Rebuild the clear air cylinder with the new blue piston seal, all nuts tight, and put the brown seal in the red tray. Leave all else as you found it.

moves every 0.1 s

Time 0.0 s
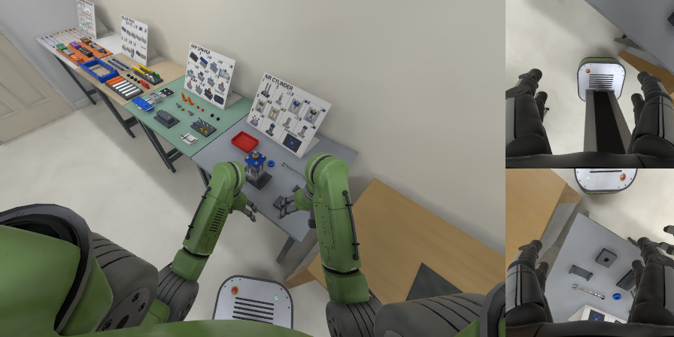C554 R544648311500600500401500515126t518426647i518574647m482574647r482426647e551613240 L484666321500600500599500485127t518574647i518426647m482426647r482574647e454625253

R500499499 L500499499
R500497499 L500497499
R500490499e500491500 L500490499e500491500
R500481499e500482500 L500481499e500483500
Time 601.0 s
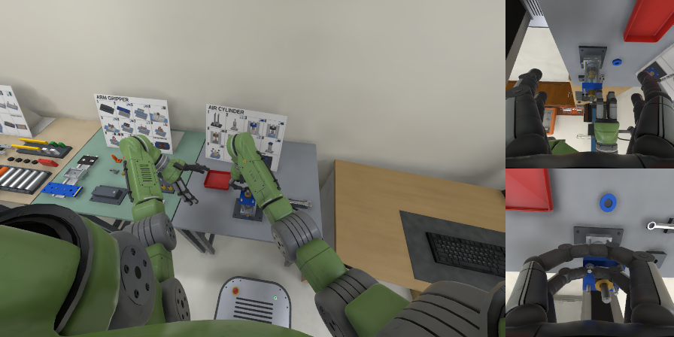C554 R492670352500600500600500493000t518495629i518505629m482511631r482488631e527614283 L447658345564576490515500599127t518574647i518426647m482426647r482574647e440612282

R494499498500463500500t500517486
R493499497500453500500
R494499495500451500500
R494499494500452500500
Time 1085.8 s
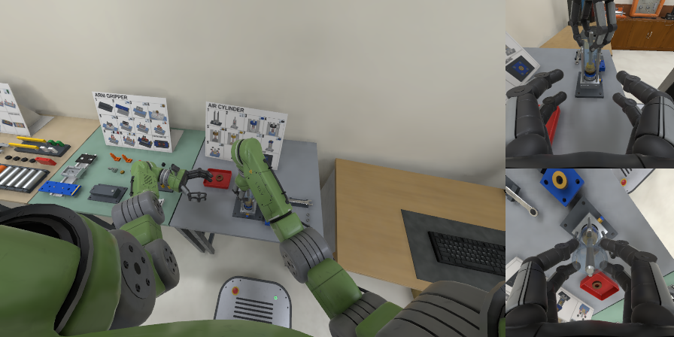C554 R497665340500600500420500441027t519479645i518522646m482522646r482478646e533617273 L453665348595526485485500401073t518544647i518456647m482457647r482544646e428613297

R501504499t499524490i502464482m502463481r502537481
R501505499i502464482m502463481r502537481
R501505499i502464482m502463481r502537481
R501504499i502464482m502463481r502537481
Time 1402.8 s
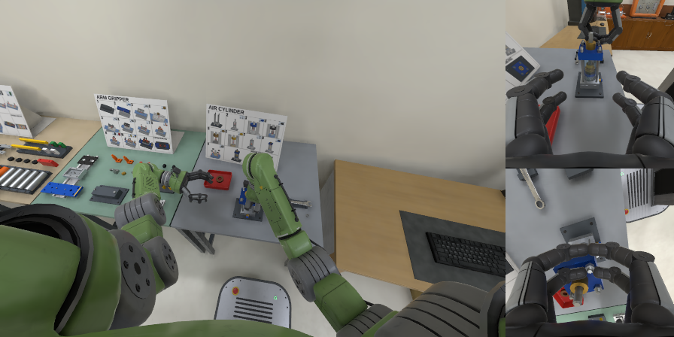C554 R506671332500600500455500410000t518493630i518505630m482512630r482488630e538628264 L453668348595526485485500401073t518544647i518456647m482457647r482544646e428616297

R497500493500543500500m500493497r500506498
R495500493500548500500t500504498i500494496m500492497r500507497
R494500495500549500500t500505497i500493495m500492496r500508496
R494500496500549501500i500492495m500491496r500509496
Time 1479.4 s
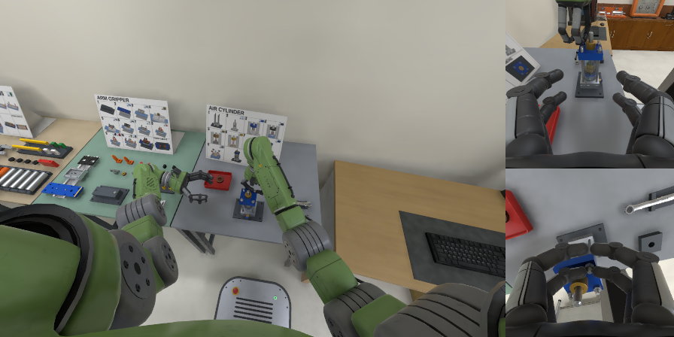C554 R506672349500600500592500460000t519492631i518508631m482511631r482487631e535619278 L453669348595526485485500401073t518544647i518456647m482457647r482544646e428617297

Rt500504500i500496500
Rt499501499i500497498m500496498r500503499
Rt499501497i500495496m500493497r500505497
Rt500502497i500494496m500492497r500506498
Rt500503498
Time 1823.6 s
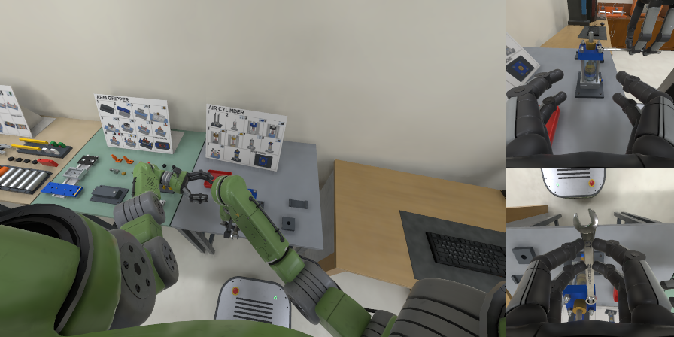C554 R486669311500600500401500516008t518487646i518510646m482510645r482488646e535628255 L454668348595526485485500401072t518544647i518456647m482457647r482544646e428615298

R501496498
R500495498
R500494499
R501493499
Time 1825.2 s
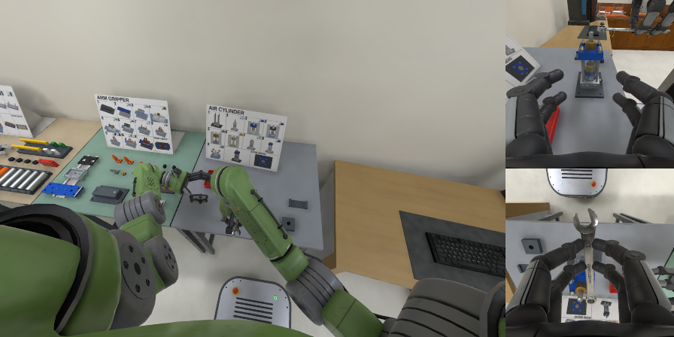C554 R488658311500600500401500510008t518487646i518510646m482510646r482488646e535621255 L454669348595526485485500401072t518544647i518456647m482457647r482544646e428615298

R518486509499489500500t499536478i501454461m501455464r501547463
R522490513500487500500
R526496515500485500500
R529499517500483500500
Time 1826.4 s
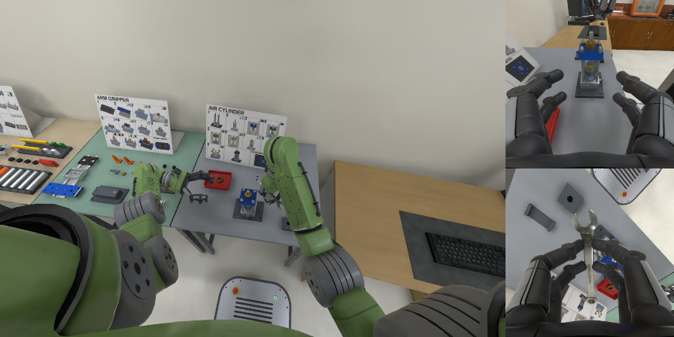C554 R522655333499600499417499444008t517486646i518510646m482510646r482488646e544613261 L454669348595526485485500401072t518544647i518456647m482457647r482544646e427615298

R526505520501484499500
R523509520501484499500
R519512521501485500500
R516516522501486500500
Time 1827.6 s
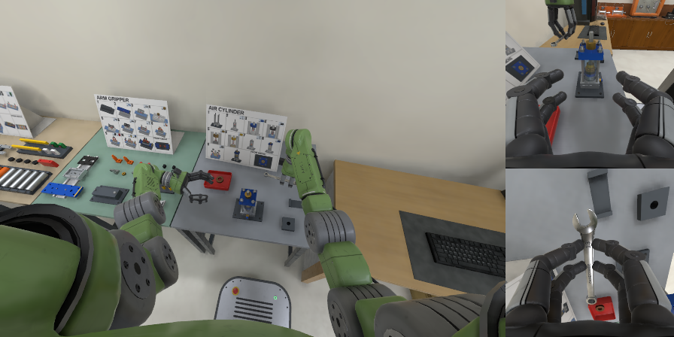C554 R541675361500600499464499407008t517486646i518510646m482510645r482488646e548613285 L454669348595526485485500401072t518544647i518456647m482457647r482544646e427615297

R510522519501489500500e503495520
R508525515501491500500
R506528511501493500500
R505530507502495500500
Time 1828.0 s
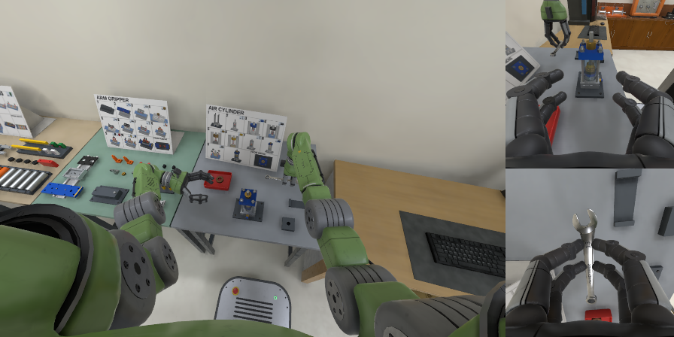C554 R545686368500600498478498402008t518486646i518510646m482510645r482488646e549611292 L454669348595526485485500401072t518544647i518456647m482457647r482544646e427615297

R503531504502496500500
R502531502
R501527500501499500500
R501522499
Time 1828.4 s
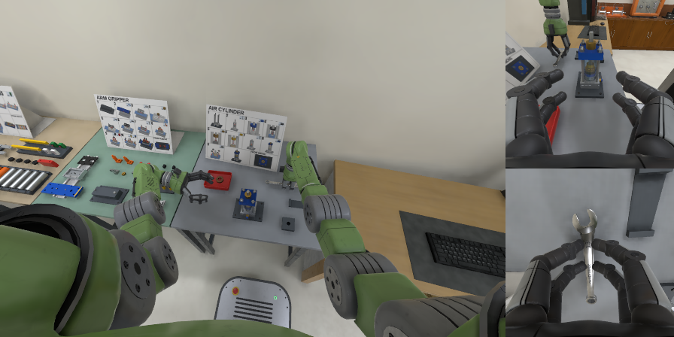C554 R546700370500600499482499402008t518486646i518510646m482510645r482488646e549613296 L454669348595526485485500401072t518544647i518456647m482457647r482544646e427615297

R500515498
R500508498
R500503498
hold
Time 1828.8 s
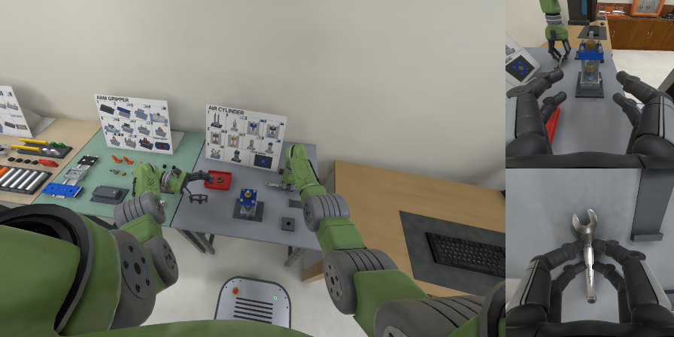C554 R545703370500600500482500402008t518486646i518510646m482510645r482488646e549614297 L454669348595526485485500401072t518544647i518456647m482457647r482544646e427615297

hold
hold
R501501499
R501503499
R500504499
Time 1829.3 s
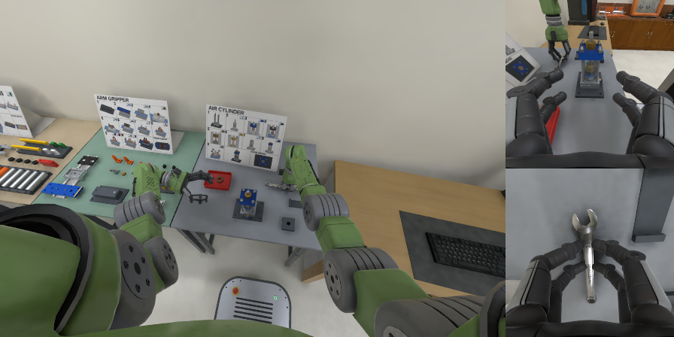C554 R545704370500600500482500402008t518486646i518510646m482510645r482488646e549614297 L454669348595526485485500401072t518544647i518456647m482457647r482544646e427615297

R500503499
R500503499
hold
R501502498
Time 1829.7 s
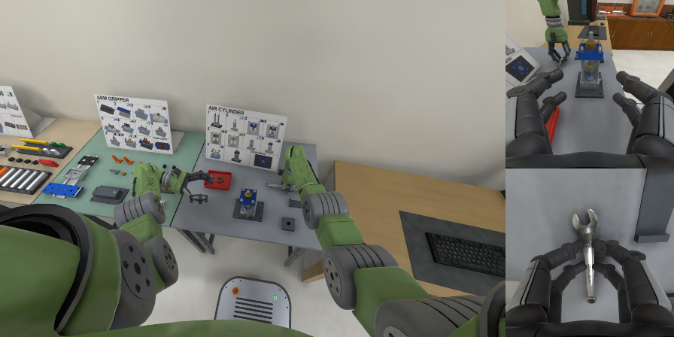C554 R545705371501600500482500402008t518486646i518510646m482510645r482488646e549614299 L454669348595526485485500401072t518544647i518456647m482457647r482544646e427615297

R501503498
hold
hold
Rt500527486i500461473m500463476r500539475
Rt500510496i500485493m500486494r500515494
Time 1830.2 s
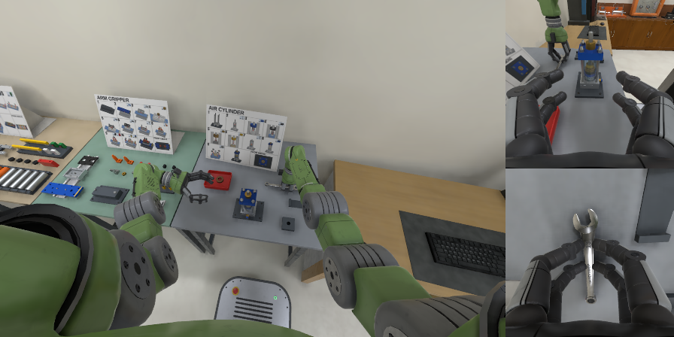C554 R545705371501600500482500402008t518487646i518510646m482510646r482488646e549614299 L454669348595526485485500401072t518544647i518456647m482457647r482544646e427615298

Rt500499500i500500501m500500501r500500501
Rt500499500i500501500m500501500r500499500
Rt500498500i500501500r500498500
Rt500499499i500501499m500501499r500498499
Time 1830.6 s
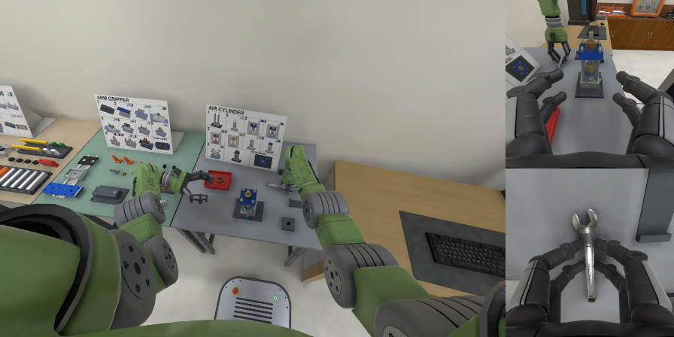C554 R545705371500600500482500402012t518484647i518513646m482512646r482486646e549613299 L454669348595526485485500401072t518544647i518456647m482457647r482544646e427615298

Rt500495500i500506500m500506500r500495500
Rt500494500i500508500m500508500r500494500
Rt500493501i500509501m500509501r500493501
Ri500508501m500508501r500494501
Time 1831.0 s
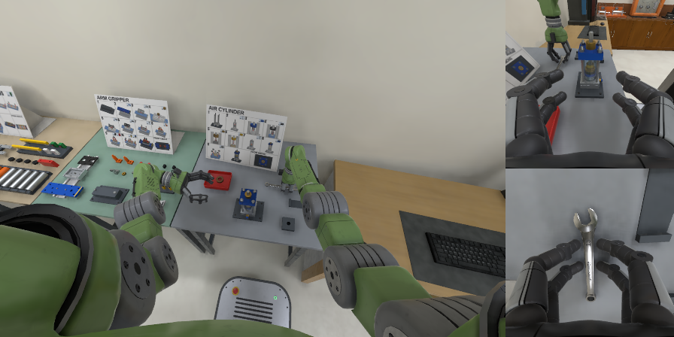C554 R545705371500600500482500402022t518480646i518518646m482518646r482482646e549613299 L454669348595526485485500401072t518544647i518456647m482457647r482544646e427615298

Rt501496501i500507501m500507501r500495501
Rt500501500i500499500m500499500r500502500
Rt500511497i500484495m500484495r500515495
Rt500522491i500469486m500469486r500530486
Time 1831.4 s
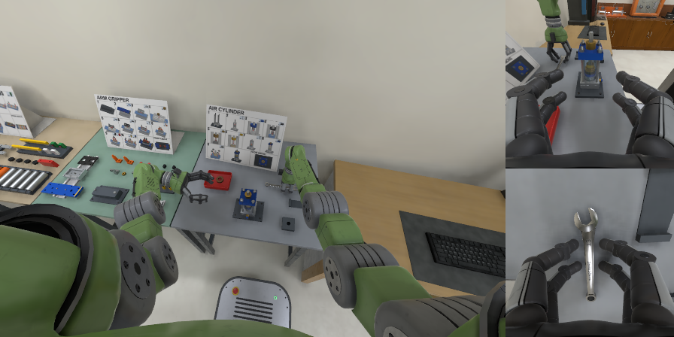C554 R545705371500600500482500402021t518480646i518518645m482518645r482483645e549613299 L454669348595526485485500401072t518544647i518456647m482457647r482544646e427615298

Rt500529485i500461477m500461477r500538477
Rt500491504i500512505m500512505r500489505
Rt500487506i500515506m500515506r500487505
Rt500483506i500518506m500518506r500484505
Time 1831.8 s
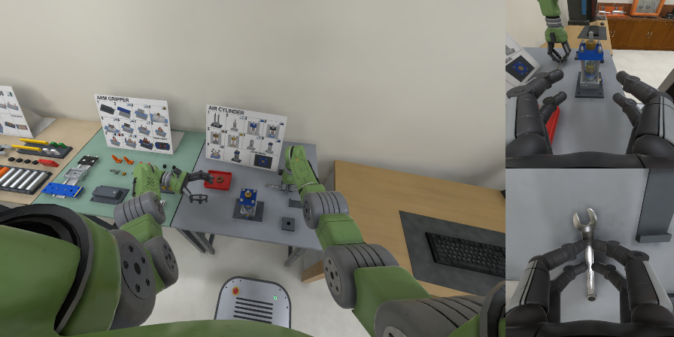C554 R545706371500600500482500402013t518485645i518514645m482514645r482485645e549614299 L454669348595526485485500401072t518544647i518456647m482457647r482544646e427615298

R501500497t500481503i500516502m500518503r500481503
R501501496t500482501i500515501m500517501r500483501
R501499497t500486500i500513500m500515500r500486500
R501497497t500495499i500508499
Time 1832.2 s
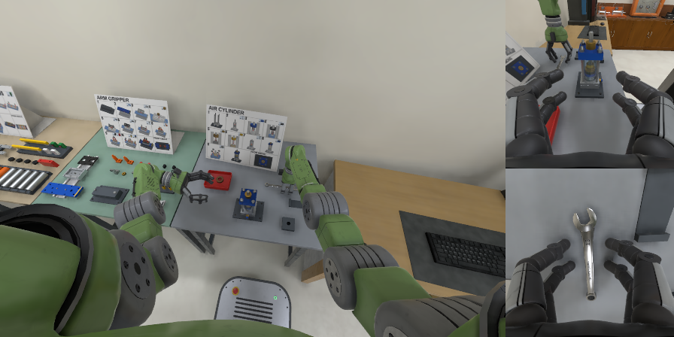C554 R545705371500600500482500402047t518466648i518529647m482529647r482469648e549614299 L454669348595526485485500401072t518544647i518456647m482457647r482544646e427615298

R501495498t500506498i500502499m500505499
R501492498t500509499i500496500m500495500r500504500
R501489498i500494500m500492499r500508499
R501488498r500508499
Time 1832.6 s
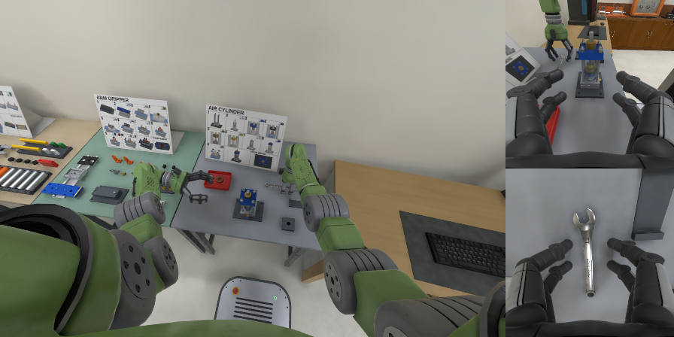C554 R545702370500600500482500402044t518471647i518531647m482532647r482466647e549614297 L454669348595526485485500401072t518544647i518456647m482457647r482544646e427615297

R501491499
Rt500501500m500498500r500503500
hold
hold
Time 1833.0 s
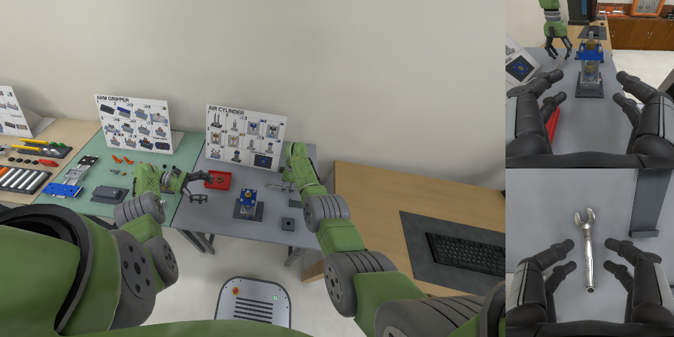C554 R545700370500600500482500402041t518472647i518529647m482528646r482472647e549614297 L454669348595526485485500401072t518544647i518456647m482457647r482544646e427615297

R500497498t500497500i500503500m500503500r500497500 L500498498t501503500i500497500m500497500r500502500
R501494498t500491500i500508500m500509500r500491500 L500497498500500501500t501508500i500492500m500491500r500508500
R501490498t500486500i500513500m500514500r500486500 L499496497500500502500t500514500i500486500m500486500r500513500
R501485498t500483500i500517500m500517500r500483500 L498495496501500503500t500511500
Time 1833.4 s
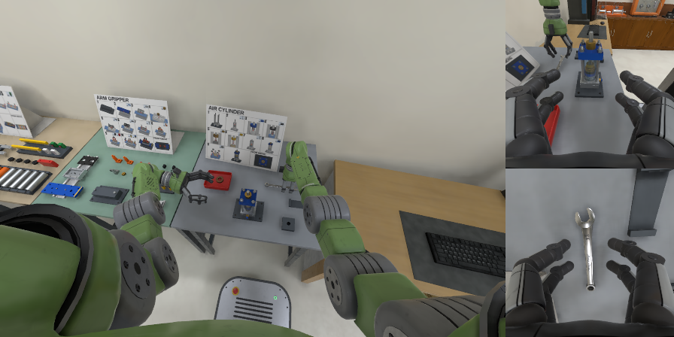C554 R545698370500600500482500402055t518464647i518535647m482535647r482465647e549614296 L453668347595527485485499401087t519551647i518449647m482449647r482551647e428615297

R501480498t500483500i500518500m500518500r500482500 L496494495501499503500r500507500
R501476498t500484500i500518500m500517500r500482500 L495493494500499503500
R502474497m500512500 L494492494500499504500
R504475495500501500500 L494491494501499505500
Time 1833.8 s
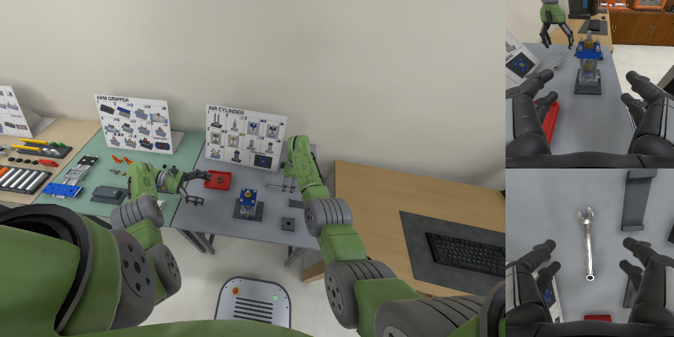C554 R545689370500600500482500402096t518444647i518556647m482555647r482444647e549613293 L451666346594532487486499401100t518558647i518442647m482443647r482558647e428613293

R506477492499502500500 L494491494501499505500
R508478489499502500500 L494491494500499505500
R510479486500502500500 L494490494500499505500
R511482483500503500500 L494490494501499505500
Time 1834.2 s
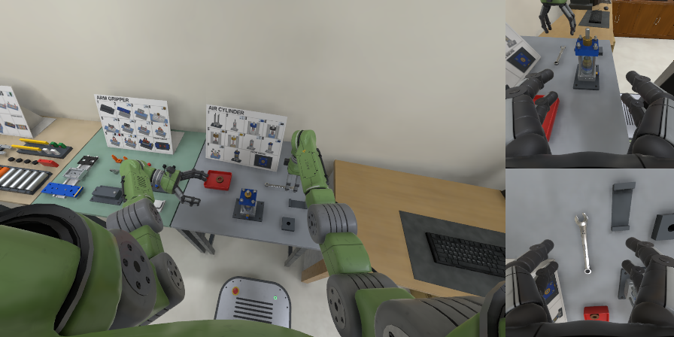C554 R548680366500600500479500402099t518443647i518558647m482558647r482442647e550612288 L448663344591539489488499401100t519558647i518442647m482443647r482558647e429610289

R513483482499504500500 L494491494501500505500
R514483481499504500500 L494491494500500505500
R514483482499504500500 L494491494500499505500
R513482482499504500500 L494491494501499505500
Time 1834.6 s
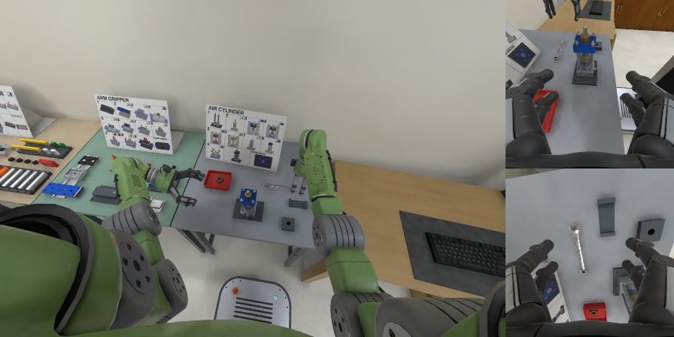C554 R553673359500600500474500403099t518443647i518558647m482558647r482442647e552613281 L445660342588546490490499401100t519558647i518442647m482443647r482558647e430607286

R513482481499504500500 L494491494501499505500
R513483481499504500500 L493491495500499505500
R513483481499503500500 L494491494500499505500
R513483482500503500500 L494491494500499505500
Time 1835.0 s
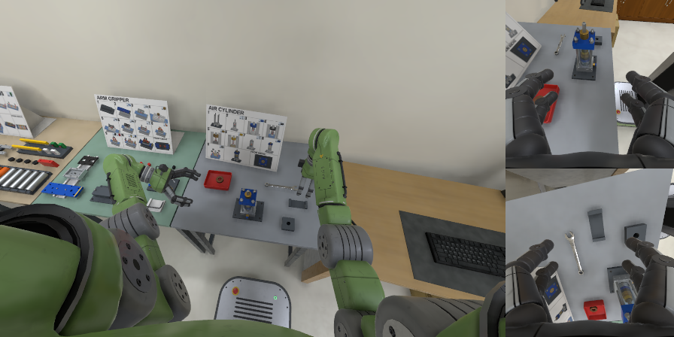C554 R558665352500600500469500405099t518443647i518558647m482558647r482442647e554612275 L442656341585552492492499400100t519558647i518442647m482442647r482558647e431604283

R513483481500504500500 L494491494501499505500
R514483481499504500500 L494491494501500505500
R513484482499504500500 L494492494500500505500
R512485483499503500500 L495493495500499504500
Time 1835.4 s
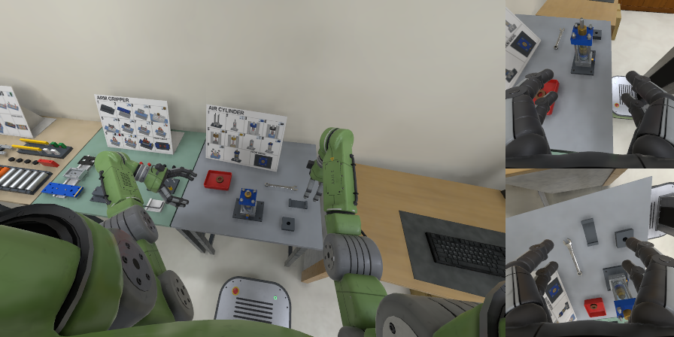C554 R563658345500600501464501407099t518443647i518558647m482558647r482442647e555610269 L439653339581559494493500400100t519558647i518442647m482442647r482558647e432601281

R510488486499503500500 L496495496500499503500
R508490488499502500500 L497495497500500503500
R506493492 L498496498
R504495494500501500500 L500498498500500501500
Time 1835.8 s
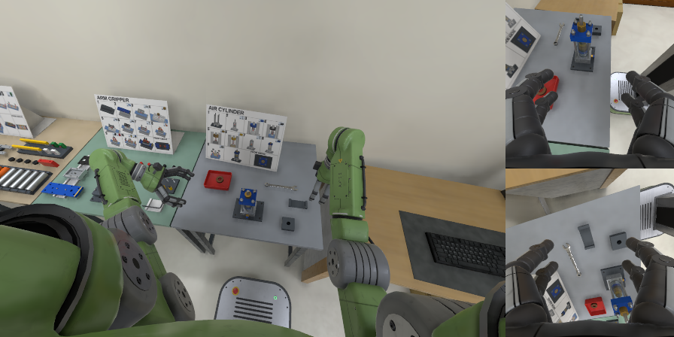C554 R567654340500600500461500408099t518443647i518558647m482558647r482442647e556608265 L437652338578562494493499400100t519558647i518442647m482442647r482558647e433599280

hold
hold
hold
L500499499
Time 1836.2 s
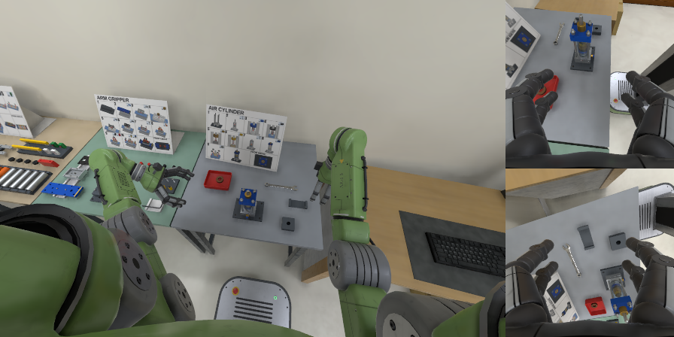C554 R567654339500600500460500408099t518443647i518558647m482558647r482442647e556608265 L437652338578562495494499400100t519558647i518442647m482442647r482558647e433599279

hold
hold
hold
hold
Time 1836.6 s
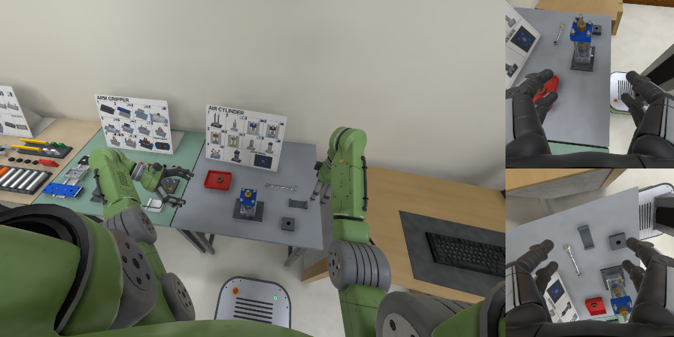C554 R567654339500600500460500408099t518443647i518558647m482558647r482442647e556608265 L437652338578562495494499400100t519558647i518442647m482442647r482558647e433599280

hold
hold
hold
hold
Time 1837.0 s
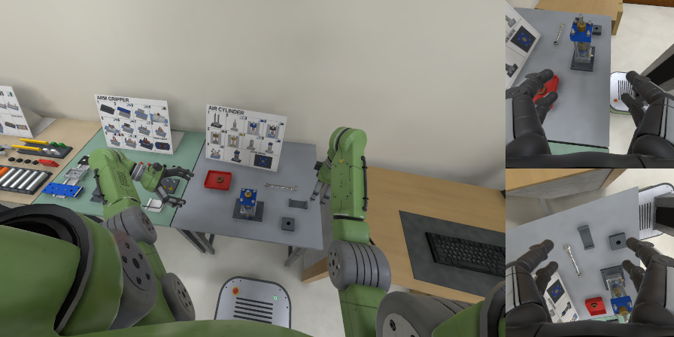C554 R567654339500600500460500408099t518443647i518558647m482558647r482442647e556608265 L437652338578562495494499400100t519558647i518442647m482443647r482558647e433599280

done
